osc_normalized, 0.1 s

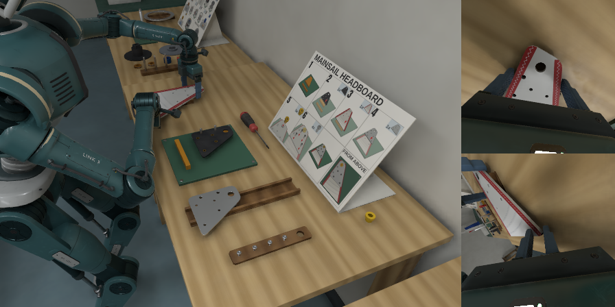R 314 214 866, 6 70 -71, -7 -70 -71, 21. L 454 398 863, -2 0 -100, 45 -89 -1, 93. Base. Camera 394 -849 1541, 14 76 -63, 98 -18 0

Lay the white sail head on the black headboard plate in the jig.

[-0.006, 0.001, 0.025, 0.000, 0.000, 0.000, 0.62, 0.000, 0.000, 0.025, 0.000, 0.000, 0.000, -0.54, 0.000, 0.000, 0.000]
